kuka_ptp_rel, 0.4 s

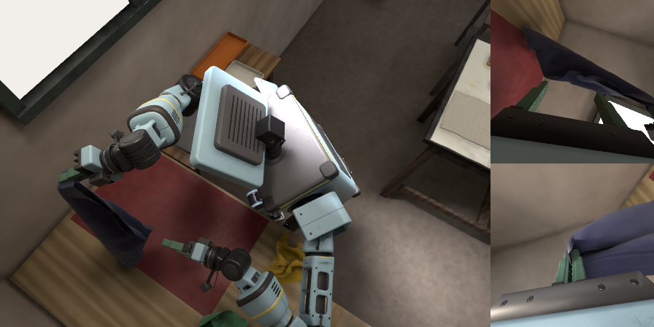R joints 163 -2 -90 48 -116 81 -32, 661 -28 619, 92 -17 -34, -33 6 -94, 3. L joints 104 65 -57 137 -125 45 -41, 505 144 327, 73 -63 -26, 25 -10 96, 88. Torso joints 380. Base. Camera 390 433 1364, -17 -40 -90, -92 39 0

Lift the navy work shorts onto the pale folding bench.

R: PTP_REL {A1 0.00, A2 -0.04, A3 -0.01, A4 -0.05, A5 0.01, A6 -0.01, A7 -0.02}
R: GRIP(0.0)
